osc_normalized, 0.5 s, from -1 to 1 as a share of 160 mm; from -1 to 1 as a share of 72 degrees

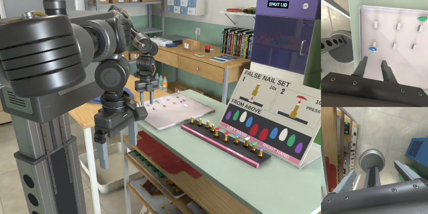R 361 -136 1098, 0 0 -100, 0 -100 0, 110. L 32 517 923, 0 0 -100, 58 81 0, 40. Base. Camera 754 -617 1489, -45 80 -40, 87 49 -1

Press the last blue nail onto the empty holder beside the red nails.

[0.000, 0.000, 0.000, 0.000, 0.000, 0.000, -1.00, -0.096, 0.000, -0.129, 0.000, 0.000, -0.020, 0.27, 0.000, 0.000, 0.000]
